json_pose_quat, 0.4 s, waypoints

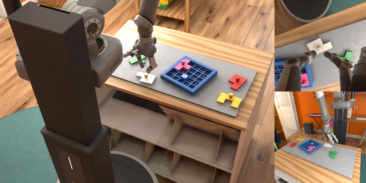R 463 -43 90, 3 6 -100, 38 92 7, 24, tips 0 -24 176, 30 125 157, 0 23 178, -30 125 157. Camera -698 -673 1170, 63 37 -69, 46 -89 -6
{"arm": {"position": [0.463, -0.043, 0.090], "rotation": [0.007, 0.195, 0.980, 0.034], "gripper": 0.024, "thumb": [0.000, -0.024, 0.176], "index": [0.030, 0.125, 0.157], "middle": [0.000, 0.023, 0.178], "ring": [-0.030, 0.125, 0.157]}}

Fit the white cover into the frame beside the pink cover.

{"arm": {"position": [0.462, -0.044, 0.085], "gripper": 0.039, "thumb": [0.000, -0.032, 0.176], "index": [0.030, 0.124, 0.156], "middle": [0.000, 0.030, 0.178]}}
